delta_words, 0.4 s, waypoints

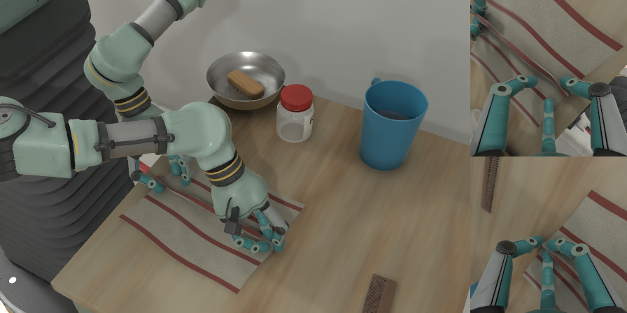R 36 743 485, 41 88 -26, -75 48 45, 9, tips 0 -20 147, 5 2 144, -11 4 146. L -134 737 625, 34 90 -29, -84 15 -52, 43, tips 0 30 146, 25 -15 147, -26 -15 147. Camera 759, -2 74 68, 100 2 0

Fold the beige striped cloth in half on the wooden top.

R right 0 close 3t500500500i497499499m502500499 L left 5 down 1 near 8 open 1t500500500i500500500m499500500
